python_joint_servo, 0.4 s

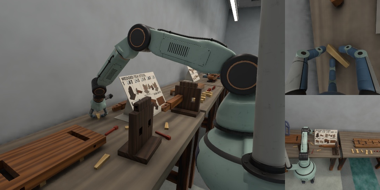R joints -1 61 70 -59 25 -90, 712 -84 22, 45 -36 -82, -64 51 -58, 39, tips 0 -28 147, 24 14 146, -24 13 147. Torso joints 286. Base. Camera -21 584 399, 51 -83 -25, -85 -53 4
arm.servo_j([-0.010, 1.059, 1.220, -1.034, 0.442, -1.564])
arm.gripper.move(0.039)
arm.move_thumb(0.000, -0.028, 0.147)
arm.move_index(0.024, 0.014, 0.146)
arm.move_middle(-0.024, 0.013, 0.147)
torso.move(0.286)
base.move(0.000, 0.000, 0.000)

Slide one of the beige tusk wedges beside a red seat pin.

arm.servo_j([-0.010, 1.059, 1.222, -1.037, 0.441, -1.561])
arm.gripper.move(0.016)
arm.move_thumb(0.000, -0.015, 0.147)
arm.move_index(0.014, 0.008, 0.146)
arm.move_middle(-0.012, 0.007, 0.147)
